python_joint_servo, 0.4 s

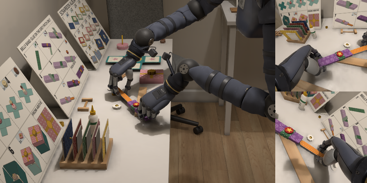R joints 37 36 -65 94 32 -48 28, 535 -103 27, 3 1 -100, 86 52 3, 16, tips 15 31 124, 23 62 125, 7 61 125, -10 42 56, -22 42 51. L joints -8 13 -32 116 -18 -68 78, 426 83 28, 19 -38 -90, -84 -53 5, 16, tips 15 -27 124, 15 -69 126, 6 -45 63, -10 -43 56, -22 -42 51. Torso joints 762. Camera 341 1471 740, 8 -91 -41, -100 -7 -3
right.servo_j([0.649, 0.623, -1.126, 1.649, 0.551, -0.840, 0.482])
right.gripper.move(0.016)
right.move_thumb(0.015, 0.031, 0.124)
right.move_index(0.023, 0.062, 0.125)
right.move_middle(0.007, 0.061, 0.125)
right.move_ring(-0.010, 0.042, 0.056)
right.move_little(-0.022, 0.042, 0.051)
left.servo_j([-0.148, 0.220, -0.554, 2.020, -0.323, -1.191, 1.368])
left.gripper.move(0.016)
left.move_thumb(0.015, -0.027, 0.124)
left.move_index(0.015, -0.069, 0.126)
left.move_middle(0.006, -0.045, 0.063)
left.move_ring(-0.010, -0.043, 0.056)
left.move_little(-0.022, -0.042, 0.051)
torso.move(0.762)

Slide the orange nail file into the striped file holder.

right.servo_j([0.644, 0.613, -1.126, 1.654, 0.534, -0.850, 0.494])
right.gripper.move(0.001)
right.move_thumb(0.015, 0.039, 0.122)
right.move_index(0.023, 0.058, 0.124)
right.move_middle(0.006, 0.057, 0.123)
right.move_ring(-0.011, 0.042, 0.056)
left.gripper.move(0.001)
left.move_thumb(0.016, -0.035, 0.122)
left.move_index(0.016, -0.061, 0.124)
left.move_middle(0.006, -0.045, 0.062)
left.move_little(-0.021, -0.041, 0.052)
